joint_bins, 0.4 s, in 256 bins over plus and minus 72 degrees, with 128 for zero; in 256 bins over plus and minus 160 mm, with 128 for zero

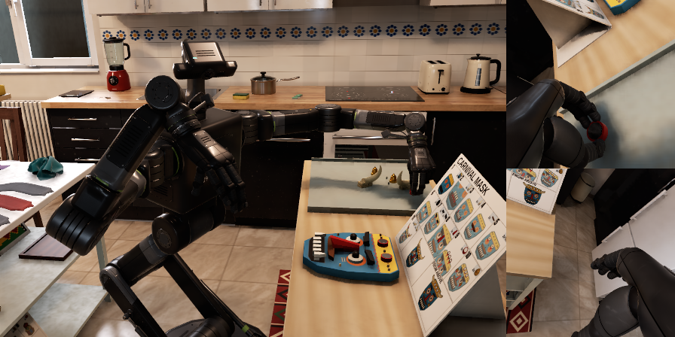R joints 89 67 -28 118 -96 115 -139, 380 -349 291, 0 0 -100, 100 0 0, 96, tips 15 -12 123, 21 106 124, 4 106 125, -13 107 122, -28 104 102. L joints 94 60 -87 53 123 -75 -70, 556 454 57, 0 0 -100, -53 85 0, 21, tips 15 -28 124, 24 -65 126, 6 -64 126, -10 -41 57, -22 -41 52. Torso joints 220. Base. Camera 915 -985 651, -54 77 -34, 82 57 -3

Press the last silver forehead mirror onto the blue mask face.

128 128 128 128 128 128 128 255 128 128 128 128 128 128 128 128 128 128 128 128 128 128 128 138 131 122 162 111 148 178 18 128 128 128 128 128 128 128 128 128 128 128 128 128 128 128 128 128 128 128
